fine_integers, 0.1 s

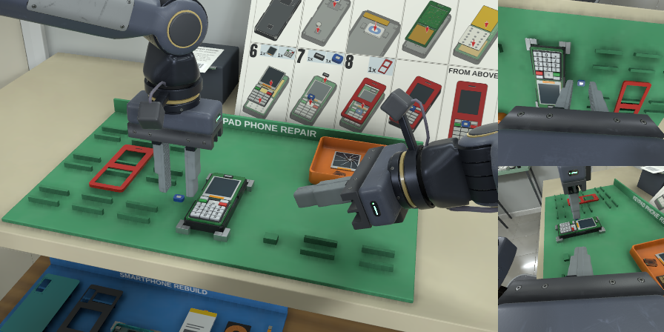R 493 107 60, -21 86 -46, 97 24 0, 0. L 439 276 33, 0 0 -100, -41 91 0, 27. Camera -16 -212 468, 66 53 -52, 64 -77 2
49347,10734,6009,-13252,-16886,-8090,0,43901,27569,3280,6562,-30692,-14,2739

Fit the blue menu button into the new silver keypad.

49341,10726,6016,-13250,-16885,-8090,86,43921,27636,2683,6560,-30718,52,2539
